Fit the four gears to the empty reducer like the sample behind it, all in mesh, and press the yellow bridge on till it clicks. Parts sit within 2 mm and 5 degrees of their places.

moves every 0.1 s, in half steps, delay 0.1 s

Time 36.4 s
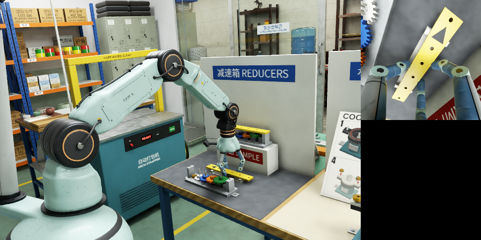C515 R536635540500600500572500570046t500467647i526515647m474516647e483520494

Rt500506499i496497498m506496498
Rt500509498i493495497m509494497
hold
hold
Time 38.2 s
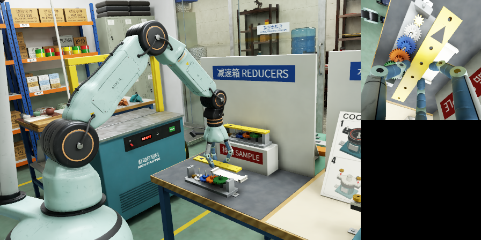C515 R522619527500600501572499570040t500468647i523513646m478514646e473499486

R476508476
R489504488
R496502497
hold
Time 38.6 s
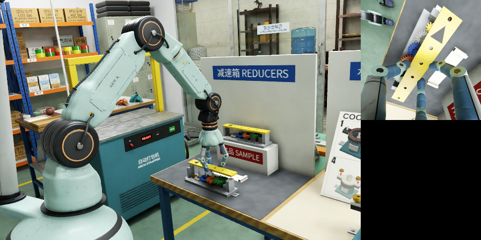C515 R518620522500600500572500570040t500468647i523513646m478514646e471495484

hold
R495500494
R487504489500502500500
R488506490
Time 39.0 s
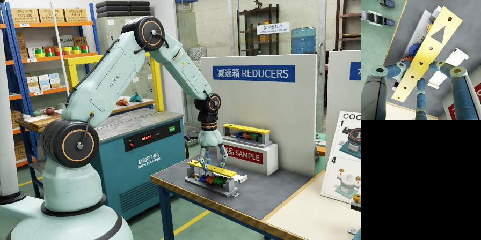C515 R517621521500600500572500569040t500468647i523513646m478514646e470495484

R495506494
R498506496m501494499
R500506500
R500506500
